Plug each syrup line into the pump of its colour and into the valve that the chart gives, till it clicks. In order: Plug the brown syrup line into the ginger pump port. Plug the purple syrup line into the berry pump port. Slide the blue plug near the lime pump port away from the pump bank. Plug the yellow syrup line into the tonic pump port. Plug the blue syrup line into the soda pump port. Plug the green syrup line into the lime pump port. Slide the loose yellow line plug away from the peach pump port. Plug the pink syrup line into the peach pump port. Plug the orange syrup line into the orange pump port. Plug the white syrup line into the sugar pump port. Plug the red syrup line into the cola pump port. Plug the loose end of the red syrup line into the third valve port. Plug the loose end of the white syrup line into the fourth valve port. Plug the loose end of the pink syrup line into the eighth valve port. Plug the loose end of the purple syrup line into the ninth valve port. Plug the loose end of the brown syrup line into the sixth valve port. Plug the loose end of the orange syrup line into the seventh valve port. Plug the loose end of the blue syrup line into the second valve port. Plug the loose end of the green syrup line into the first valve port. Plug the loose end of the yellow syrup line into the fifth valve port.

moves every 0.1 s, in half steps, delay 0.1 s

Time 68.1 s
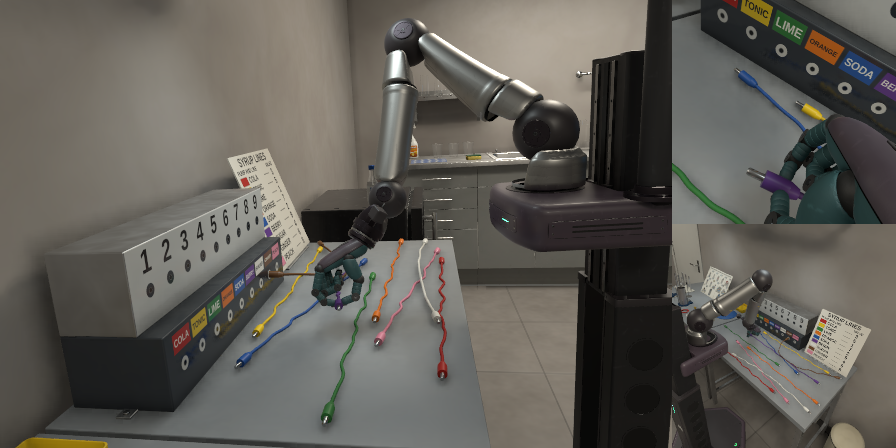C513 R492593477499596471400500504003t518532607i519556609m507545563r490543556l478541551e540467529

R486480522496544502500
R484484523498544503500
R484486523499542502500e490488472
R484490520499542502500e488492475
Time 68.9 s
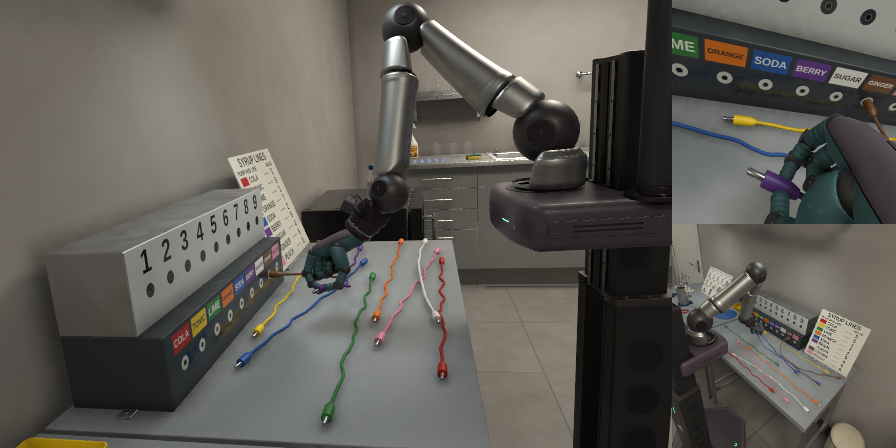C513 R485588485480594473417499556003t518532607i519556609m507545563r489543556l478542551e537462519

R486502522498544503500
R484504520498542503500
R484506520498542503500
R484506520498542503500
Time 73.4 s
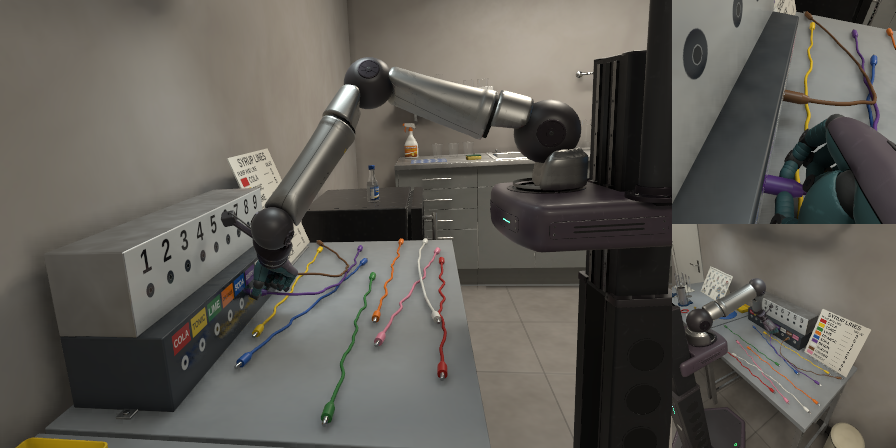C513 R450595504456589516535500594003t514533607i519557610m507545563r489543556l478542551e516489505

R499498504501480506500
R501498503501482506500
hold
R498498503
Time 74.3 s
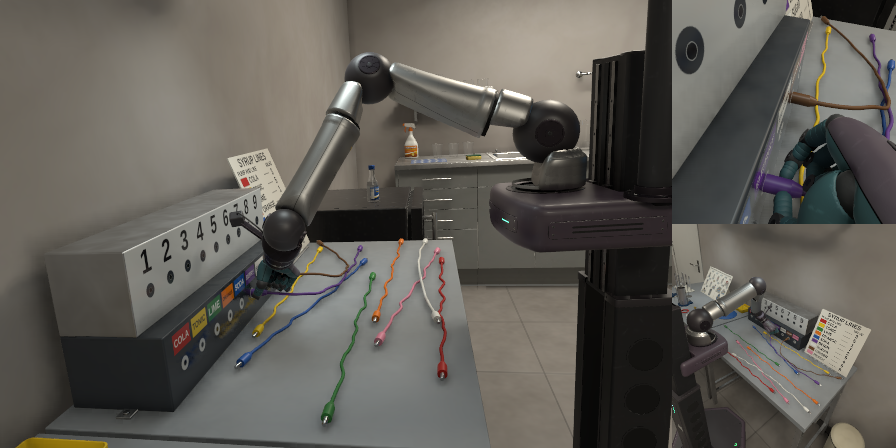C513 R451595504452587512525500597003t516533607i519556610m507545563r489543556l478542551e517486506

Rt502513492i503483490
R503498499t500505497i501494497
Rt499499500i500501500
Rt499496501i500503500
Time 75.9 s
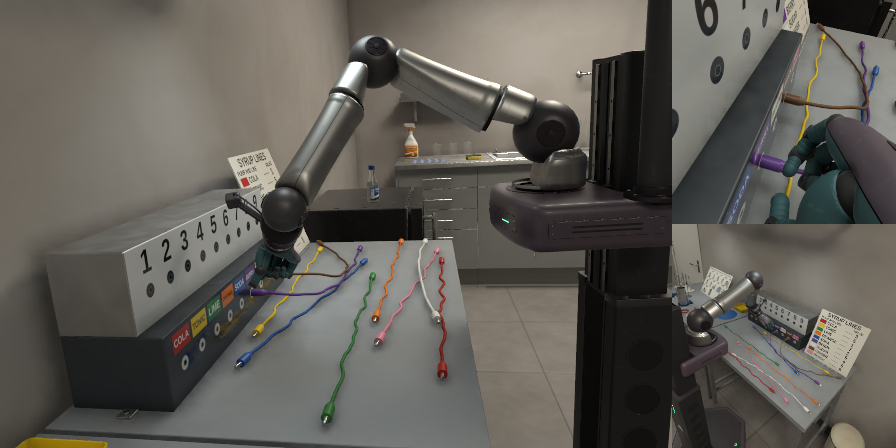C513 R452584490453588511524500597007t518530607i518561608m507543574r490540566l478539560e519479501

R473488378499494494500t500503500i501495500
R474490381499494494500t500504500i500495500
R474496384499496494500t500504500i500495500
R475516394499496494500t500504499i500495499
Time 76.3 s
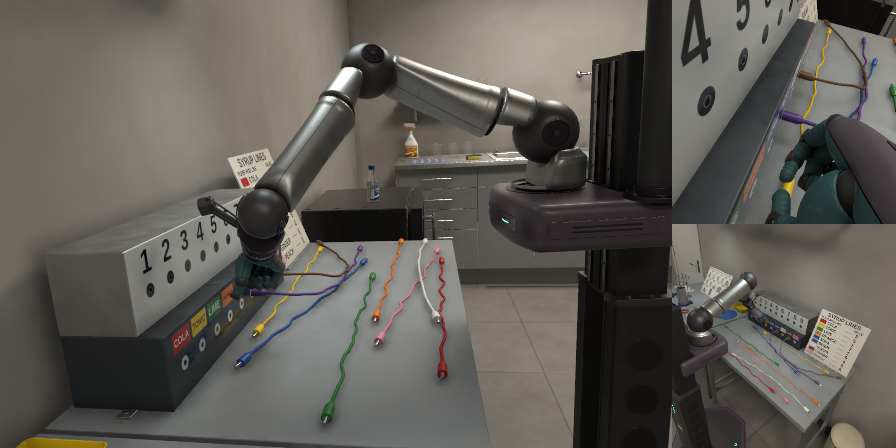C513 R447582468457590510521500598000t518534607i519555608m507543574r490540566l478539560e515484488

R481540410498496496500
R487568441498496496500t500503500
R496588471t500503500i500499500
R501592491t500504500
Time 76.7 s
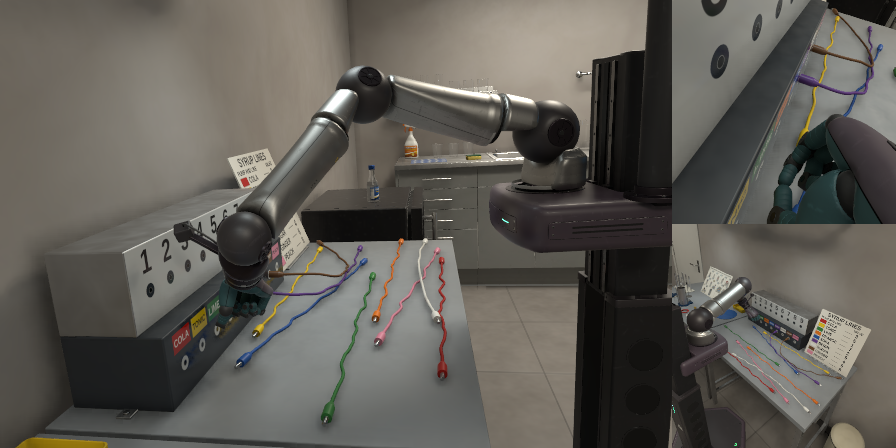C513 R444591453460591508519500598000t518538607i519551608m507543574r490540566l478539560e512495476

R507586500t500505500
R517566499498498499500t500502499i500498499
R530544498t501507495i502492495m500500498r500501498l501500498
R551522496499500494500t502513491i503486491m500500497r500500497l501500497
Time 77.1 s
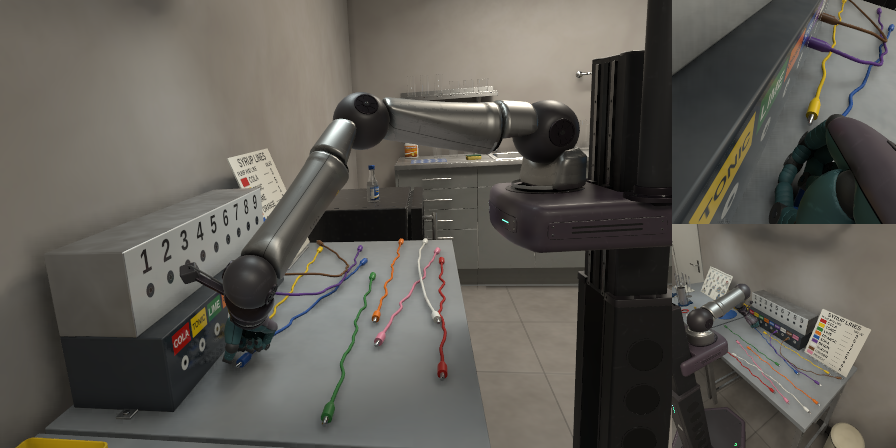C513 R445606452461592507519500598000t517540607i519552608m507543574r490540566l478539560e510506472

R569508494498500492500t503518488i504483488m500500497
R580504491498500492500m500500497r500500497l501500497
R583500491498500492500m500500497r500500497
R583498491497500491500i504483487m500500497r500500497l501500498
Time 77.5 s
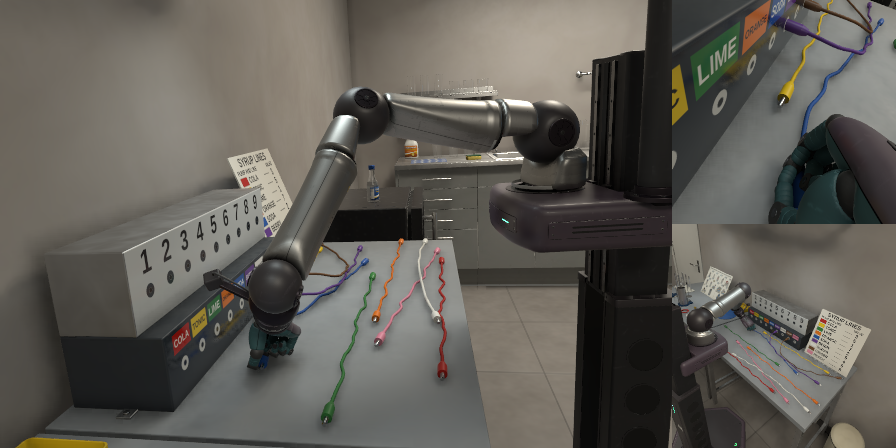C513 R457608450464593507518500598000t518540606i519550607m507543569r490540562l479539556e510504474

R582496490498500489500m500500497r500500497l500500498e502482516
R570486492498500492500m500500497l500500498
R553474497500500493500m500500497r500501497l500501498
R517462521501500498500m500501498
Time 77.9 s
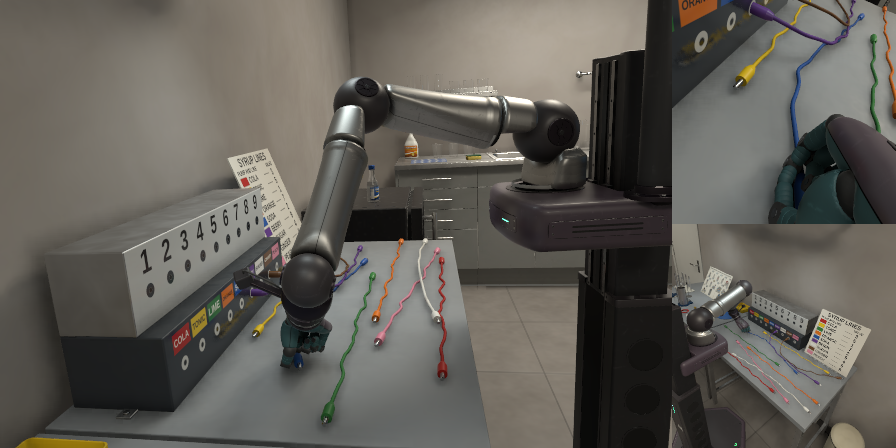C513 R471607448470595506518500598000t518540606i519550608m507543565r490540559l479539553e510499476

R480456547501500503500r500501498l500501499
R453460574501502510500m500501499r500501499l500501499
R439468591501500513500r500501499
R434476598504500512500t502516490i503487490r500501499l500501499
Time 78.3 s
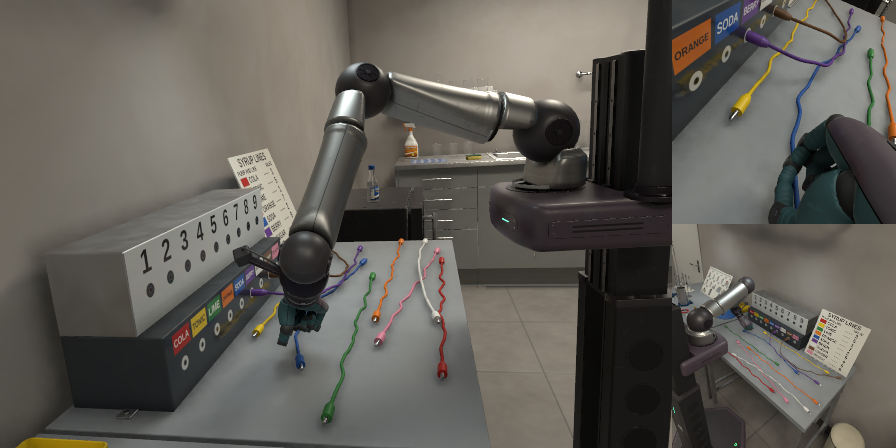C513 R467600457467594506519500598000t518540606i519550608m507545563r490541557l478541552e512493482

R432482599502500511500r500502499l500501500
R432498587502500508500t502516489m500500501
R434512576500500507500t502517489i503486489
R443524556
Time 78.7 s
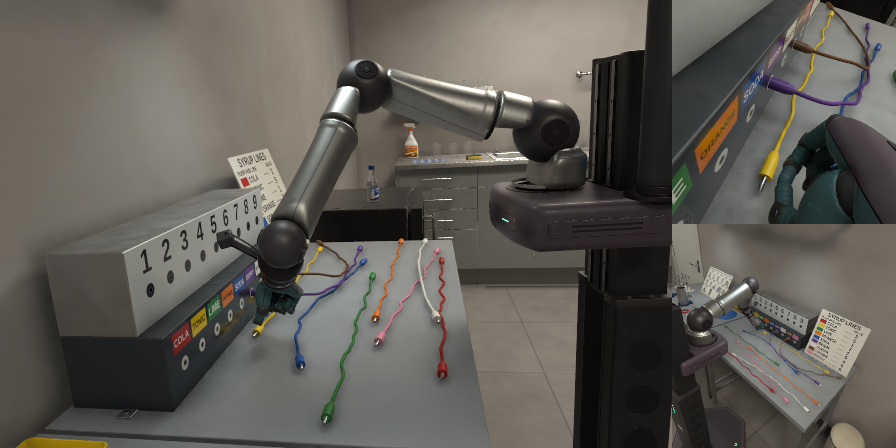C513 R454598474461592507518500598000t518540606i519550608m507545563r490543556l478542551e513491490

R452524543501500503500
R473516523t502516490i503486490
R488506511
Ri503487490r499500500
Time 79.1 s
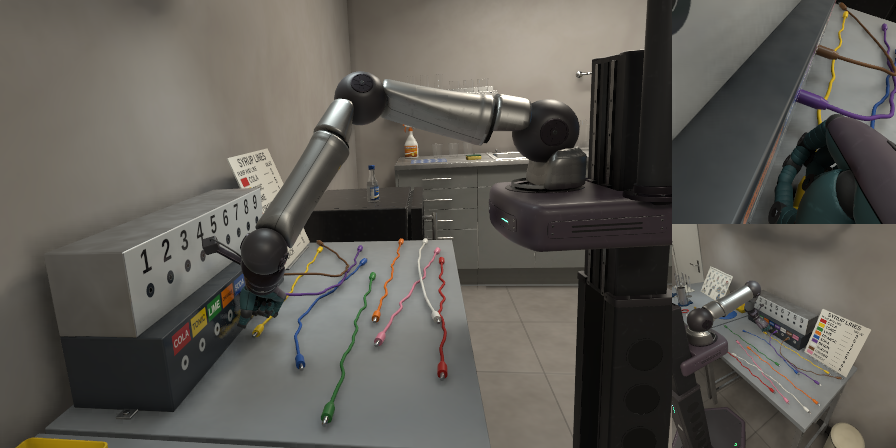C513 R446602481460592507518500598000t518541607i519550608m507545564r490543556l478542551e511496493

R502498501t502515490
Rr500500501
Rt502516490
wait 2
R502516501
R506532502
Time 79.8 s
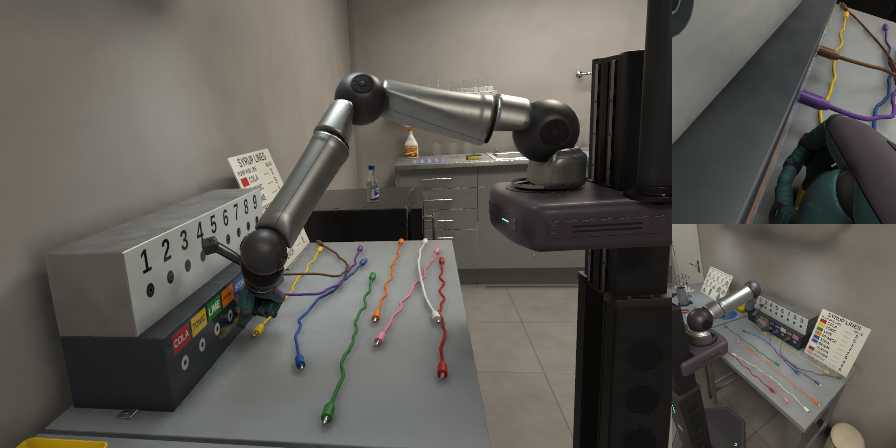C513 R446602481460591507518500598000t518541607i519550608m507545564r490543557l478542552e511496493

R524536497
R546524492
R564512487
R568500488t502515490
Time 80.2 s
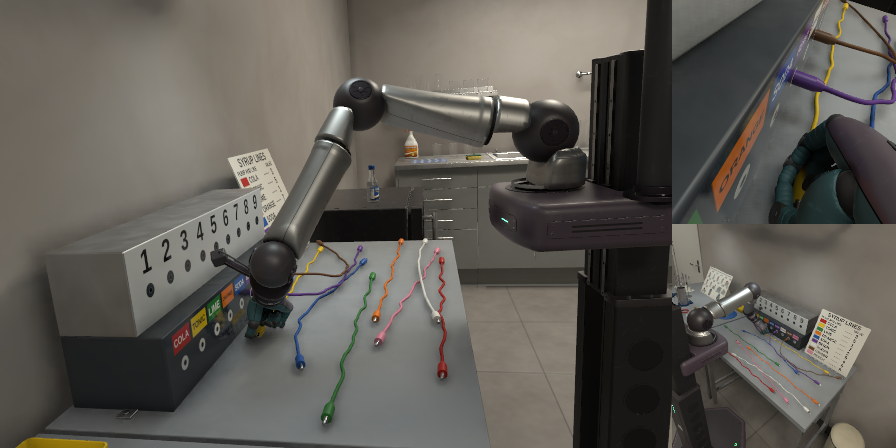C513 R450607480460591508518500598000t518541607i519550608m507545564r490543557l478542552e511499492

R552478491500494500500t501509494i501494494m499500502r500499502l501499502
R528456497501488498500t500497499i499507499m499500504r500498506l501499503
R513448502499476497500t500489498i497516500m500498508r500499504l500499504
R511456505501464496500t499485501i495516501m500499508r500499506l500499503
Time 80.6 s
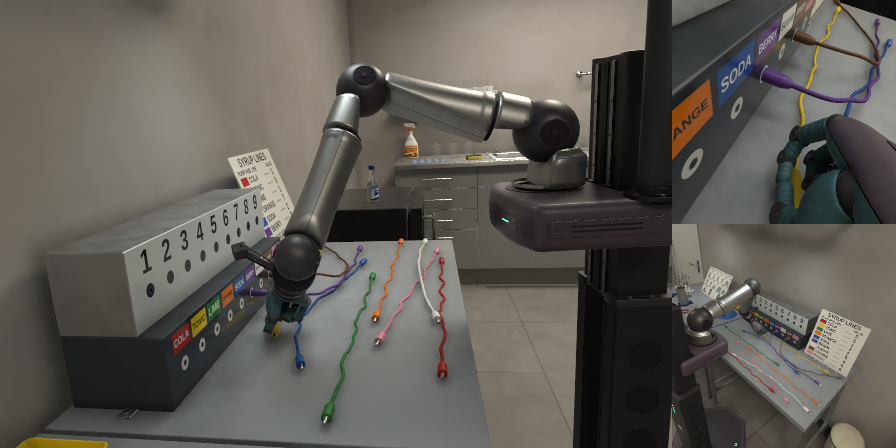C513 R458603478460591506513499599000t518540605i521554606m506544567r490541561l479541554e512492493

R514468507501458496500t499488503r500498503
R516474506501454496500t500495501r500499503l500500502
R514478504499454497500m500500501l500500502
R514478504499454497500e524464533
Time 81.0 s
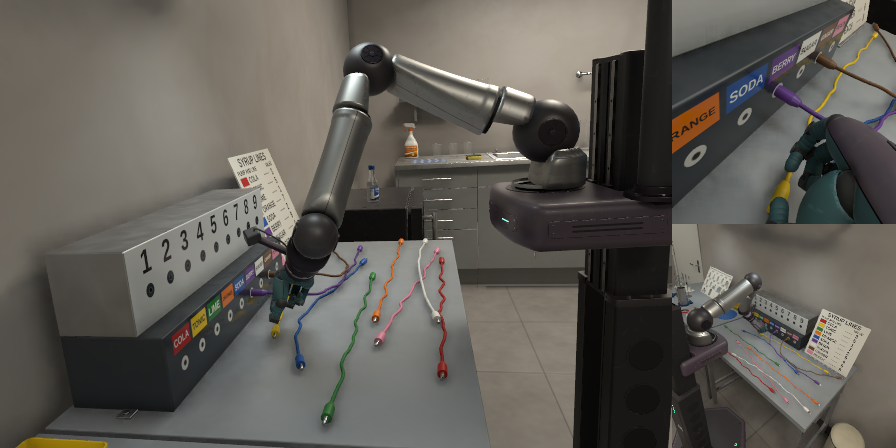C513 R461597478462593496487499599014t517527607i517567607m506544574r490540565l478540557e516483497

R513480506499456497500l500500501
R511484505502456497500
R509488504502456497500
R509490504502454497500l501499501
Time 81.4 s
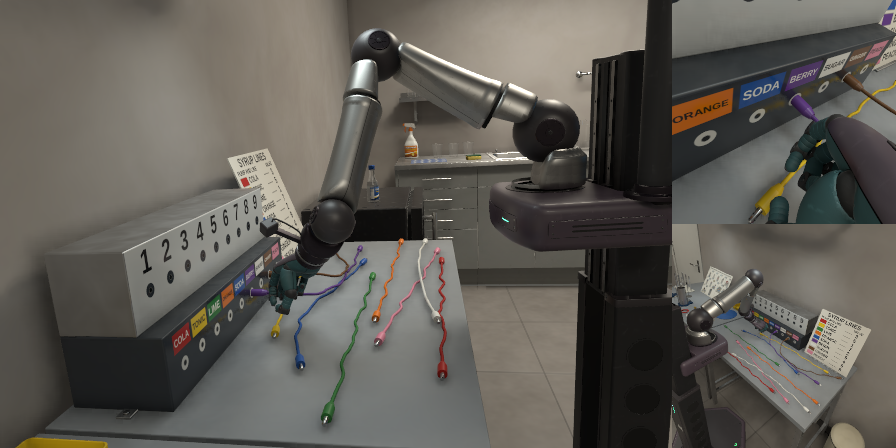C513 R462594479467593486459499591014t518527606i517567607m506543574r490540566l478540558e521476503

R507492504501454498500
R507494504501454498500
R505498503502456497500
R504500505502456497500
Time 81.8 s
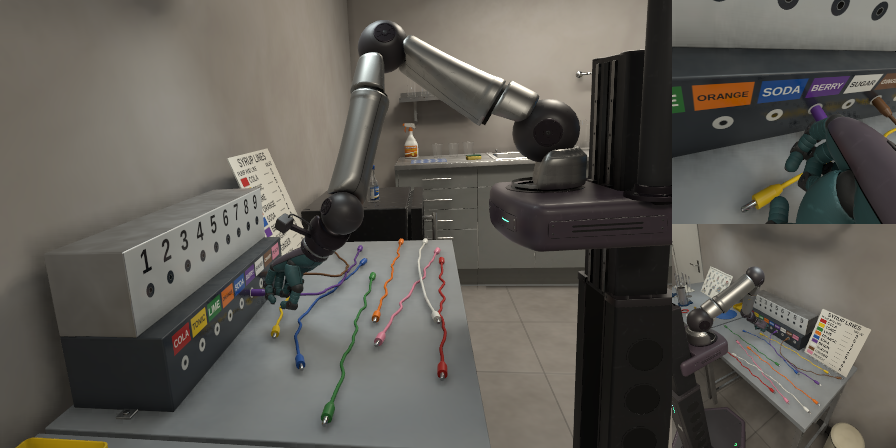C513 R464593479474594479435499576014t518527606i517567607m506543574r490540566l479539559e525472507

R504502505502456497500e516500537
R502504504501454498500
R502506504503454499500
R502508504503454499500
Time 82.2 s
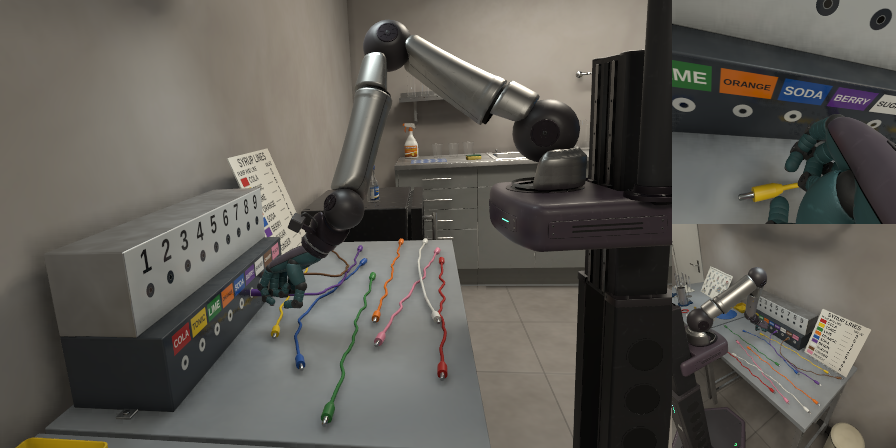C513 R464594479482595474416499554014t518527606i517567607m506543574r490540566l479539559e528471513

R501508503503456499500
R501510503501456498500
R499512504501456498500
R499518504504458498500
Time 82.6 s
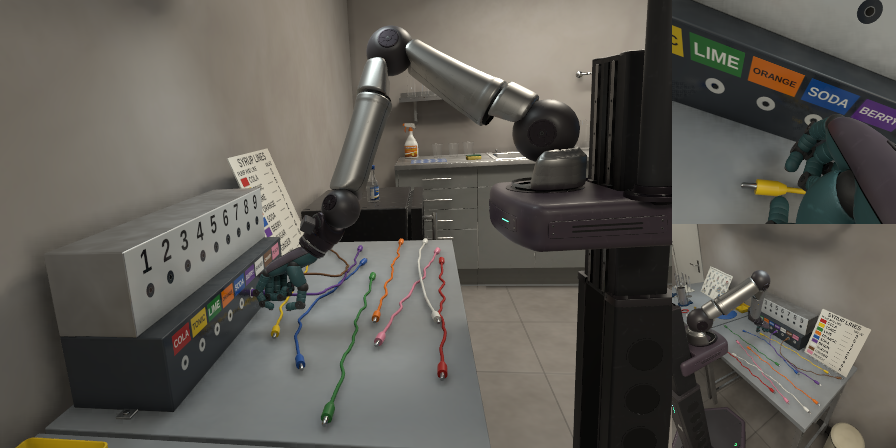C513 R464596479491596472404499529014t518527606i517567607m506543574r490540566l479539559e530472520

R501528503503466499500
R502534501501476498500
R502526501500488500500
hold
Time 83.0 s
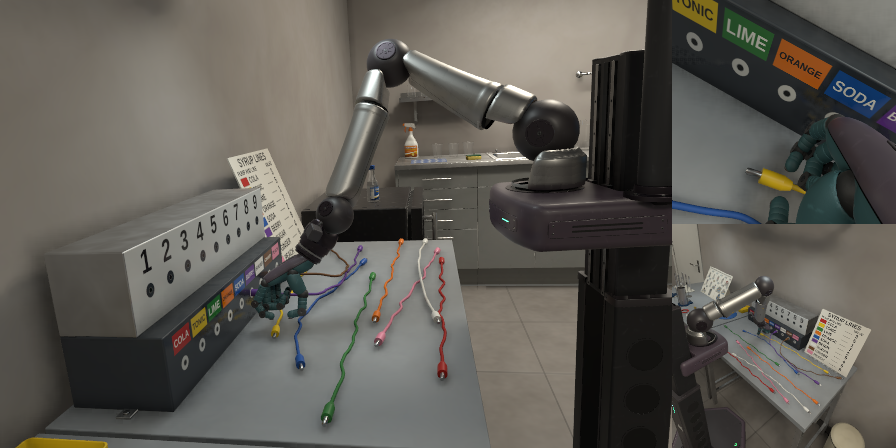C513 R464601480498596473400500509014t518527606i517567607m506543574r490540566l479539559e530478526

hold
hold
R490500501500492500500
R478506500500484500500
R479522498500484500500
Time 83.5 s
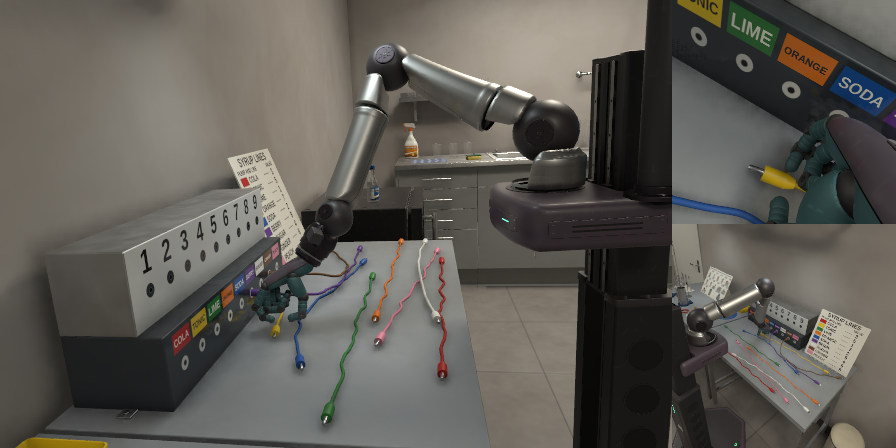C513 R464602480498596473400500507014t518527606i517567607m506543574r490540566l479539559e529480528

R489534498
R498530499
hold
hold
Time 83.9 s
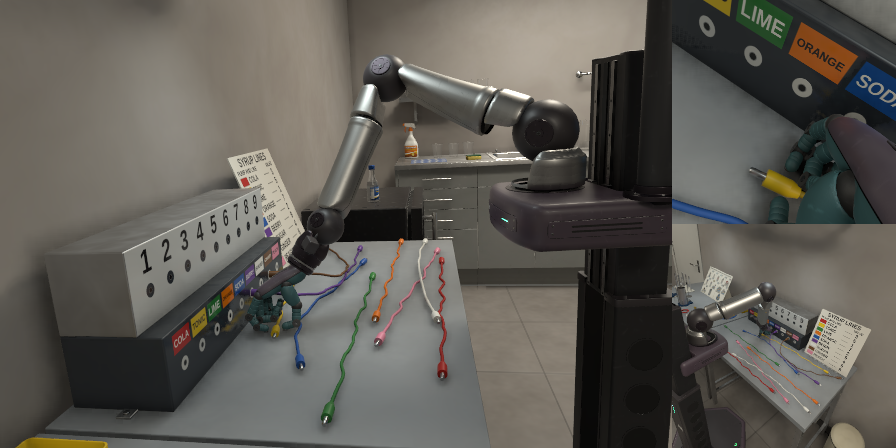C513 R461607479500596473400500499014t518527606i517567607m506543574r490540566l479539559e527486529

Rt500505500i500495500
hold
Ri501495500
Ri501495500
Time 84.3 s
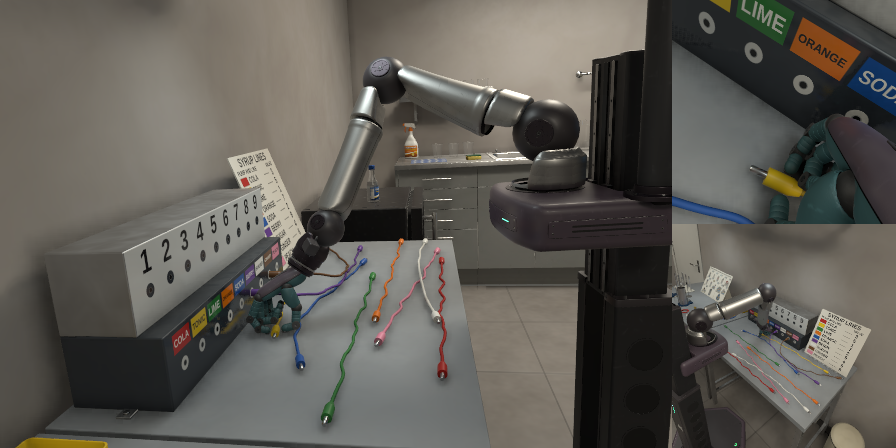C513 R461608479500596473400500500010t518529606i518564608m506543574r490540566l479539559e527486529

Ri501495500
Rt499503500i500495500
Rt500502500i499500500
Rt500507497i501493497m500500499r500500499l500500499
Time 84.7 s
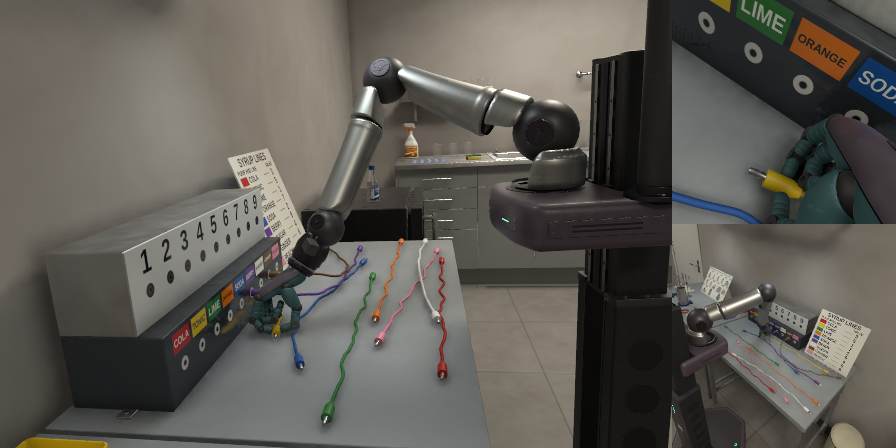C513 R461608479500596473400500500005t518531607i518559608m506543574r490540566l479539559e527486529

Rt502514493i503487492m500500497r500500497l500500497
Rt502518490i504482489
R502494501t502518490i502482489m500500497r500500497l501500497
R500474500m500500497r500500497
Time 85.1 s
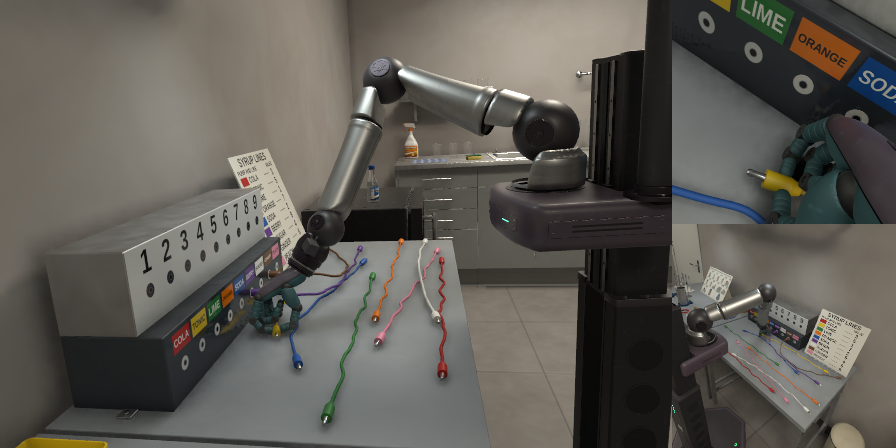C513 R461608480500596473400500500003t518533606i521558607m506543571r490540563l479539557e527486529

R500452500m500500497r500500497l501501498
R501440498m500500497r500500497l500500498
R503444499
R503462499m500500497r500501497l500500498
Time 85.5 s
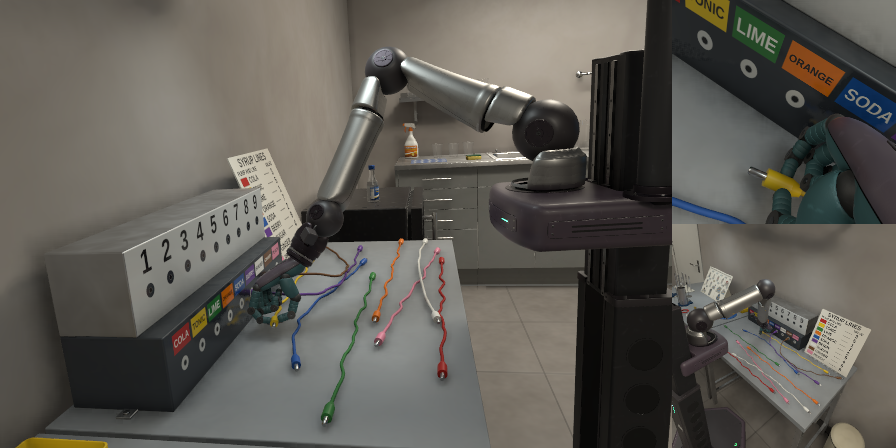C513 R461601480500596473400500500002t518534606i519558608m506543568r491540560l479540554e529480528

hold
Rm500500497
Rm500501498r499501499l500501499
hold
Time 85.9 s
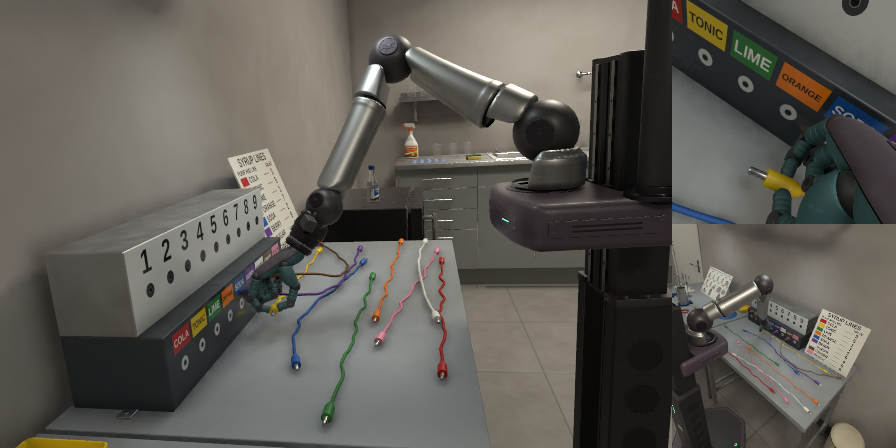C513 R461596479500596473400500500002t518534606i519558608m506544564r491541557l479540552e531476526

R503496499
R502490494499510502500m500501499r500502499l500501499
R502484487499520502500
R502478475497532501500
R501472469497540501500e489464437
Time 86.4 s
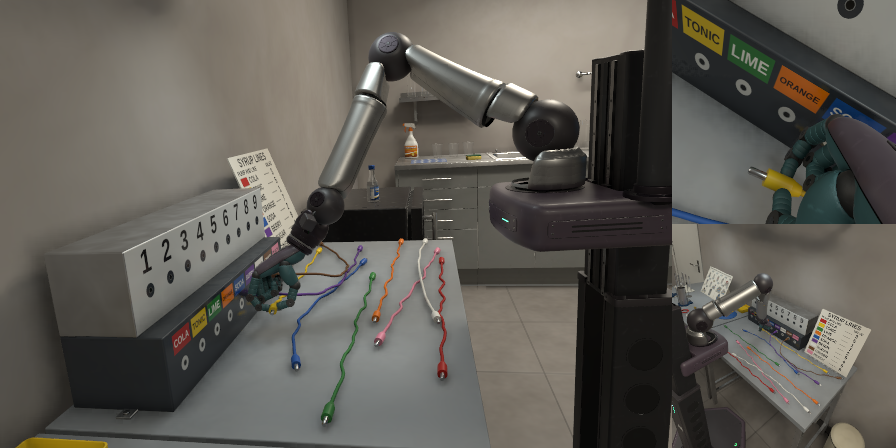C513 R461595478498596472400500505003t518534606i519558608m506545563r490543556l478542551e531474524

R502474465496544502500e489466430
R503478466496544502500e489472427
R503482466496544502500e486476423
R502484465496544502500e487482426
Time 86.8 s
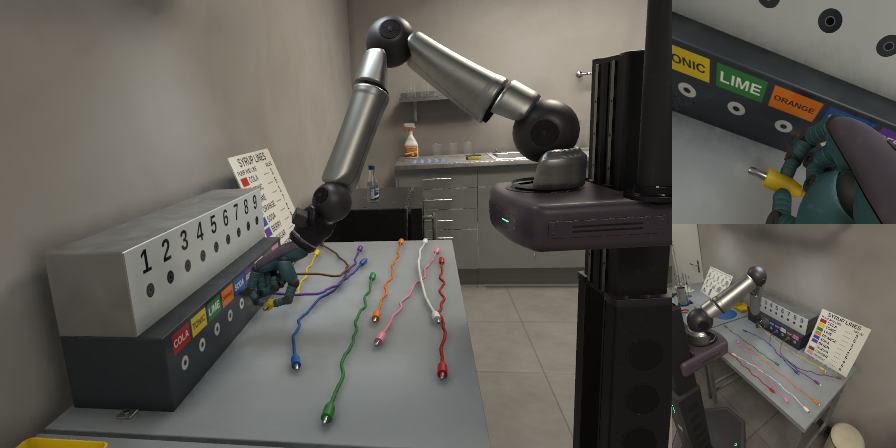C513 R461591473490595471405499531003t518534606i519558608m506545562r490543556l478542551e529468512

R502486465498546503500e485490430
R502490465498546503500e484498434
R501494462499544502500e484504438
R500498464498544503500
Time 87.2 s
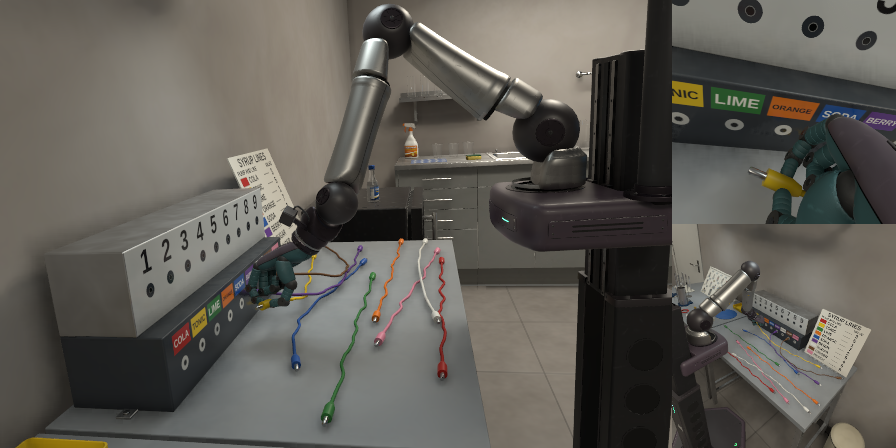C513 R460588466480594473417499556003t517534606i519558608m506545562r490543556l478542551e526466500

R501500462498544503500
R503504463498546503500
R501504462498544503500
R500506464498544503500
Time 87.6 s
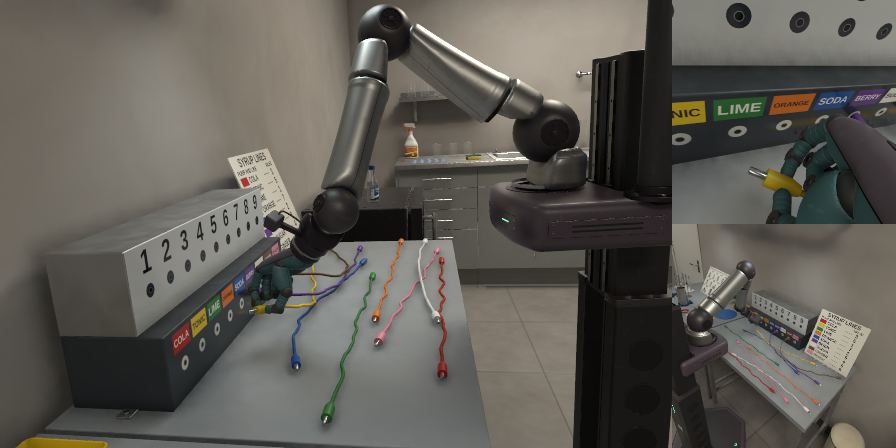C513 R460588459471593478437498577003t517534606i519558608m506545562r490543556l478542551e523468490

R500508464499544504500
R500510464499546504500
R500510464498546503500
R500510464498546503500
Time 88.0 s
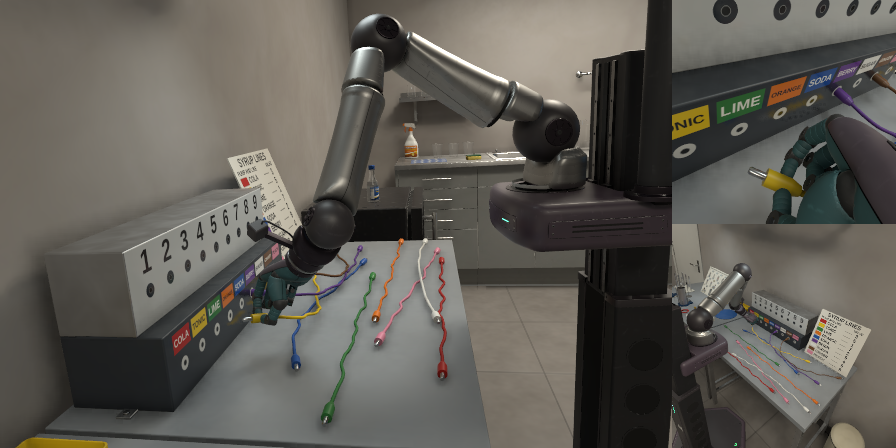C513 R459590453464592487461498592003t517534606i519558608m506545562r490543556l478542551e519474481

R497512464498544503500
R496512463499544504500
R489514466499544504500
R481514468499544504500
